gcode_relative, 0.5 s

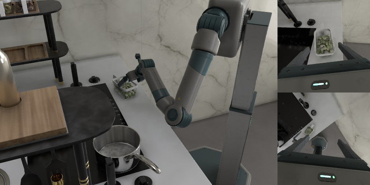R 675 -57 552, 0 0 -100, 0 -100 0, 128. L 527 189 102, 60 -36 -71, -52 -85 0, 128. Camera -174 1532 999, 36 -76 -54, -91 -42 -2

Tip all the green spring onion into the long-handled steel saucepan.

T1 G91 G1 X0.0 Y0.1 Z0.0
T2 G91 G1 X11.6 Y-8.2 Z-19.8
